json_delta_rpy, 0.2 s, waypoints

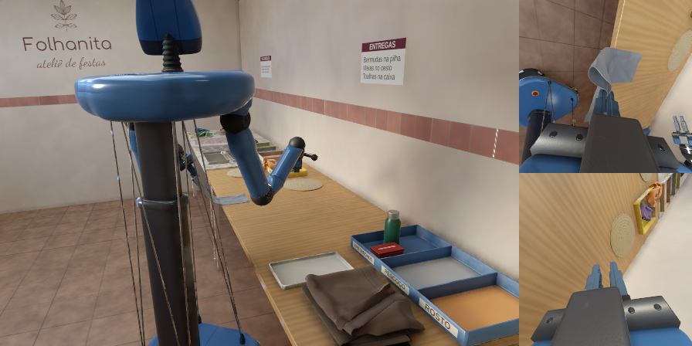R 619 -317 208, 68 18 -71, 68 18 71, 18. L 507 211 169, 30 -44 -85, 48 -70 53, 3. Base. Camera -1184 -750 720, 91 32 -28, 32 -95 -4

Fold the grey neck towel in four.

{"right": {"position": {"x": -0.4, "y": 0.7, "z": -0.2}, "rotation": {"roll": 0.0, "pitch": 0.0, "yaw": 0.4}}, "left": {"position": {"x": 22.4, "y": -34.6, "z": 10.0}, "rotation": {"roll": 2.6, "pitch": 1.6, "yaw": 0.0}, "grip": 0.00}, "base": {"forward": 0.0, "left": 0.1, "turn_left": 0.1}}
